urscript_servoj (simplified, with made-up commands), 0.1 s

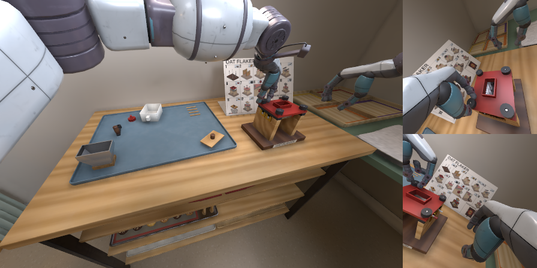R joints 138 89 -86 100 91 -62 7, 704 -590 166, 11 5 -99, 99 11 11, 45, tips 22 25 153, 29 90 155, 6 91 154. L joints 147 2 -98 80 87 -57 43, 760 -323 167, 0 0 -100, -75 67 0, 1, tips 8 -42 154, 37 -72 155, 9 -55 88. Torso joints 277. Camera 264 -9 397, 78 -8 -62, -11 -99 0
right: servoj([2.4137, 1.5480, -1.5086, 1.7531, 1.5797, -1.0800, 0.1163])
right: rq_move(158)
right: set_thumb([0.022, 0.025, 0.153])
right: set_index([0.029, 0.090, 0.155])
right: set_middle([0.006, 0.091, 0.154])
left: servoj([2.5609, 0.0315, -1.7188, 1.4033, 1.5221, -0.9894, 0.7434])
left: rq_move(253)
left: set_thumb([0.008, -0.042, 0.154])
left: set_index([0.037, -0.072, 0.155])
left: set_middle([0.009, -0.055, 0.088])
set_torso([0.277])

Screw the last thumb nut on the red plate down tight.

right: set_thumb([0.022, 0.024, 0.153])
left: rq_move(255)
left: set_thumb([0.004, -0.044, 0.154])
left: set_index([0.040, -0.070, 0.155])
